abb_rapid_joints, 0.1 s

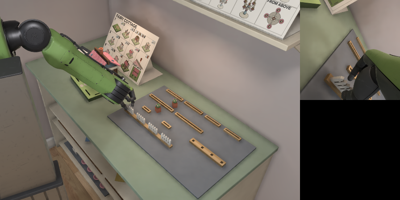R joints -23 43 95 -88 75, 218 -525 878, -45 -13 -89, 29 -96 -1, 14, tips 15 27 125, 16 67 125, 6 44 74, -10 40 66. Torso joints 871. Base. Camera -852 -162 1859, 70 -31 -64, -40 -92 1
MoveAbsJ [-22.9,42.8,94.9,-88.4,74.7], vmax, fine, tool0;
g_MoveTo 13.9;
Set_thumb [15.2,26.5,124.6];
Set_index [15.5,67.0,125.2];
Set_middle [6.4,43.8,74.4];
Set_ring [-9.9,40.1,66.0];
Set_torso [871.3];
Set_base [0.0,0.0,0.0];

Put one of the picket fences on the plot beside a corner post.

MoveAbsJ [-22.4,42.2,93.4,-87.0,74.4], vmax, fine, tool0;
Set_thumb [15.4,26.1,124.4];
Set_index [15.4,67.4,125.2];
Set_middle [6.0,43.8,74.1];
Set_ring [-9.9,40.1,65.5];
